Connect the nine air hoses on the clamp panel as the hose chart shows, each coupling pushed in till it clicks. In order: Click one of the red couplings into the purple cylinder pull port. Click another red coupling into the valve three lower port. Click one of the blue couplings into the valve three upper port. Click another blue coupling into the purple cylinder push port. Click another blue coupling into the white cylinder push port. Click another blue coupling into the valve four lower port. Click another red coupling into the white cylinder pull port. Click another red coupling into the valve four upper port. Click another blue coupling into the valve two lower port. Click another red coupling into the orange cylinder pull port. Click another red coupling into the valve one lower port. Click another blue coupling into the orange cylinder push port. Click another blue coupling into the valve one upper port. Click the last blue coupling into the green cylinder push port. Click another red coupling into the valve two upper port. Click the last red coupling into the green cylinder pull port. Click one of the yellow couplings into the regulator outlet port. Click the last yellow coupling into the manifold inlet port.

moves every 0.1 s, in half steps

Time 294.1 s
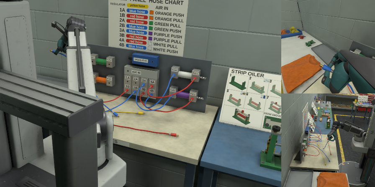C522 R395596611448585492490504599000t519536604i519559603m507532569r492529563l483531555e433565566

R516508509498514499500
R530520516497528498500
R543532523495542497500
R549538528493550495500t500515491i503484489m500501501l501500502
R551544532493556495500t501518489i504482487
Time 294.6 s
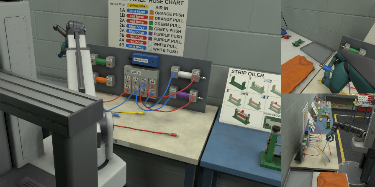C522 R402601616449586502516507598000t519536604i519559603m507532569r492529563l483531555e433568564

R553548533493556495500t502521486i505480484
R552548534492556497500t503523484i505478482
R553550535492556497500t503526481i506477479
R553552535492556497500t503527480i506477478
R553552535491556499500
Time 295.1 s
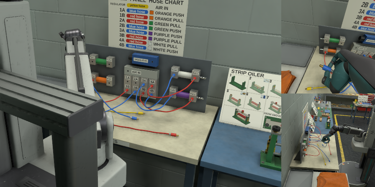C522 R415614625456587520561513578000t519536604i519558603m507533570r492529564l483531556e429577568

R552554537493556500500
R551556539493556500500
R551556539492556501500
R553556540492556501500t504527478i506478481
R551558542493554503500
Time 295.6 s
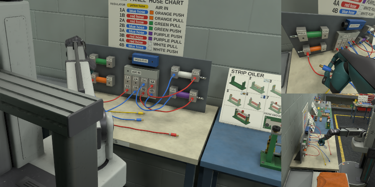C522 R428629635467589533590519539000t518535605i519557601m507533570r492529564l483531556e427586581

R551560542493554503500
R552560544494554505500
R551560546494552505500
R551560549494552505500t503528476i505478482
R552558552495550507500
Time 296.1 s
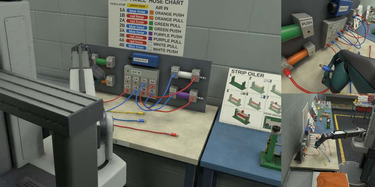C522 R441645647480589540597525492000t519535606i519557601m507533570r492529564l483531556e429598601

R549556555497544505500
R548552556497540505500
R540540551498528503500
R530526541499516502500
R517512524500508500500
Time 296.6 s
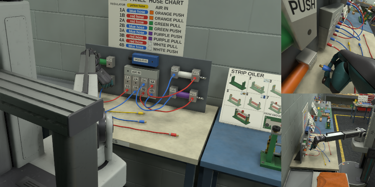C522 R452657661489590543589528464000t518536606i520557602m507533570r492529564l483531556e435607621

Rt504525479i504481486m500500499l500501500
Rt503521483i503484490m500499498r499499498l500500499
Rt502517487i502488494
Rt501514489i502490495
Ri502489494r500500499l501500501
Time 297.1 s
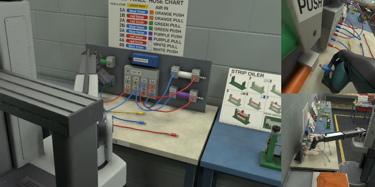C522 R452657662490590543589528463000t519536606i520559603m507532568r492528562l483531555e435607623

R501498498i501488492m500501501r500501500
hold
hold
Rt502512492l501500502
hold
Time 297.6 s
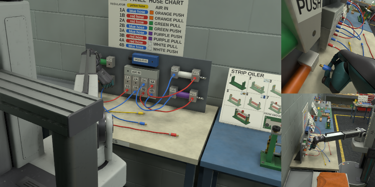C522 R452657662490590543589528463000t519536604i519560604m507532569r492529563l483531556e435607623

hold
hold
R500498507503496500500
R500500514506494499500
hold
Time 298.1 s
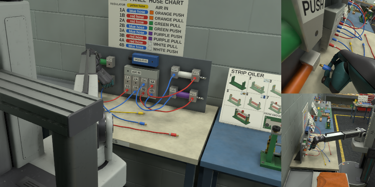C522 R452657663490589544590528465000t519536603i519560604m507532569r492529564l483531556e435607623

R502500504
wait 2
R502500501
R503500502
R504500505
Rt501512493i503486491
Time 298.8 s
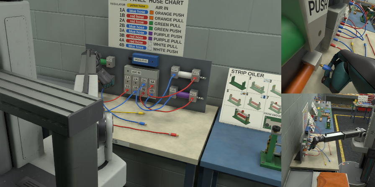C522 R452657664489589545590528466000t519536603i519560604m507532569r492529564l483531556e435607623

R504500505
R505500506
R505500506
R505500506t502515492i504484489
R505500506t502518489i504482486
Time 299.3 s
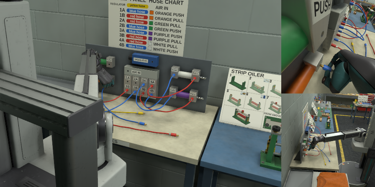C522 R452657665490589545590528466000t518536603i519559604m507532569r492529564l483531556e435608624

Rt503520487i505480483
Rt504523485i506478482
Rt504525483i506477480
Rt505526481i507476478
hold
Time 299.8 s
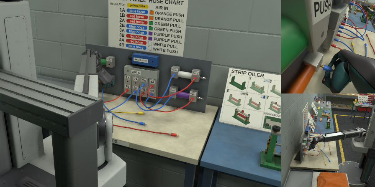C522 R452657665490589545590528466000t518536603i519559603m507532569r492529564l483531556e435608624

R503500502
R502500501
R501500498
R501498496
R501498496t504525482i506477480
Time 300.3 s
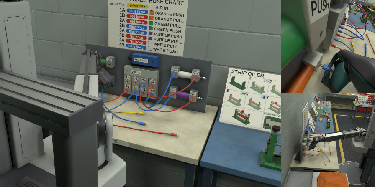C522 R452657664490589545590528466000t520536604i519558603m507532569r492529564l483531556e435607623

R501498496t502521486i505480485m500500499r500500498l500500499
Rt502517490i504484489m500499498r500499497l500500498
Rt501513493i503488492m500499499l500500499
Rt501512493r500500499l501500501
Rm500501501
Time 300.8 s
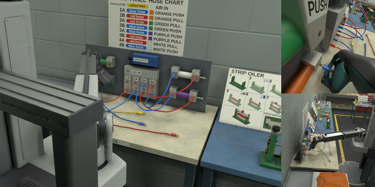C522 R452657664489589545590528466000t520535605i519559603m507532569r493528562l483531555e435607623

hold
hold
R502500501
R500500503t500513492r499501500l501500502
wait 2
R503500502
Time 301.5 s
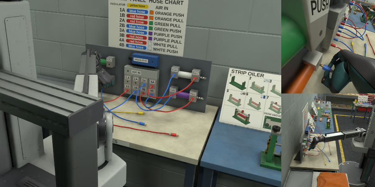C522 R452657664489589545590528466000t519535605i519559603m507532569r492529563l483531556e435607623

R505500503
R507500505
R507498505
Rt501515491i503486491
Rt502517489i503484489
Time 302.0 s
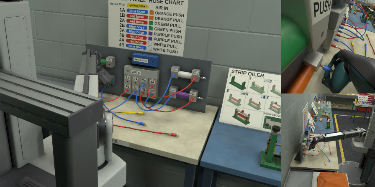C522 R452657665489589545590528466000t518535604i519559603m507532569r492529564l483531556e435607624

Rt503520487i504482487
Rt504523484i505480484
Rt504526480i505477480
R502500501t504527479i506477479
R501500498i506477480
